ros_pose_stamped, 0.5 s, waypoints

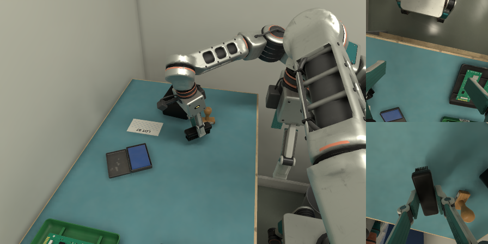R 628 -147 74, -20 -17 -96, 66 -75 0, 31. L 411 83 258, 0 0 -100, 0 100 0, 144. Camera 531 525 702, 17 -73 -66, -98 -22 0
right_pose: {position: {x: 0.6278, y: -0.1471, z: 0.0744}, orientation: {x: 0.928, y: 0.349, z: -0.124, w: 0.047}}
right_gripper: {position: 0.0309}
left_pose: {position: {x: 0.4106, y: 0.0830, z: 0.2585}, orientation: {x: 0.001, y: -1.000, z: 0.001, w: 0.001}}
left_gripper: {position: 0.1440}

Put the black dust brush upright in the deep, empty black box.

right_pose: {position: {x: 0.6484, y: -0.1849, z: 0.1108}, orientation: {x: 0.903, y: 0.409, z: -0.120, w: 0.053}}
right_gripper: {position: 0.0203}
left_pose: {position: {x: 0.4105, y: 0.0830, z: 0.2586}, orientation: {x: 0.001, y: -1.000, z: 0.001, w: 0.001}}
